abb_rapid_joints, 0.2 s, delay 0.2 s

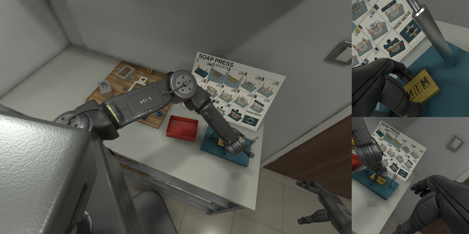R joints 62 54 -48 98 95 -68 -4, 542 -189 250, -10 26 -96, 72 68 12, 81, tips 13 -10 103, 18 89 104, 3 90 105, -11 90 102, -24 88 86. L joints 90 12 -124 79 60 -72 121, 590 100 37, -2 2 -100, -76 -65 0, 47, tips 13 -8 105, 20 -67 105, 6 -68 105, -9 -36 47, -18 -35 43. Torso joints 790. Base. Camera 187 -57 753, 29 47 -83, 88 -47 4
T_ROB_R: MoveAbsJ [61.9,54.3,-48.0,98.2,94.7,-67.9,-4.3], vmax, fine, tool0;
T_ROB_R: g_MoveTo 80.6;
T_ROB_R: Set_thumb [12.6,-10.3,103.3];
T_ROB_R: Set_index [17.7,89.0,104.3];
T_ROB_R: Set_middle [3.3,89.5,105.3];
T_ROB_R: Set_ring [-10.5,89.9,102.2];
T_ROB_R: Set_little [-23.6,87.9,85.7];
T_ROB_L: MoveAbsJ [90.1,12.4,-124.4,79.1,60.1,-72.4,121.0], vmax, fine, tool0;
T_ROB_L: g_MoveTo 46.6;
T_ROB_L: Set_thumb [12.9,-8.3,104.6];
T_ROB_L: Set_index [20.1,-67.4,105.3];
T_ROB_L: Set_middle [5.5,-67.6,105.4];
T_ROB_L: Set_ring [-8.6,-35.7,46.9];
T_ROB_L: Set_little [-18.1,-34.7,42.7];
Set_torso [789.8];
Set_base [0.0,0.0,0.0];

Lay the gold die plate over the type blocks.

T_ROB_R: Set_thumb [12.5,-10.3,103.3];
T_ROB_L: MoveAbsJ [91.8,13.4,-123.6,80.9,60.8,-73.6,120.4], vmax, fine, tool0;
T_ROB_L: g_MoveTo 59.3;
T_ROB_L: Set_thumb [12.9,-2.4,104.6];
T_ROB_L: Set_index [20.1,-73.4,105.3];
T_ROB_L: Set_middle [5.5,-73.5,105.4];
T_ROB_L: Set_ring [-8.5,-34.1,51.0];
T_ROB_L: Set_little [-17.7,-33.2,45.7];
Set_base [0.1,-0.2,0.0];
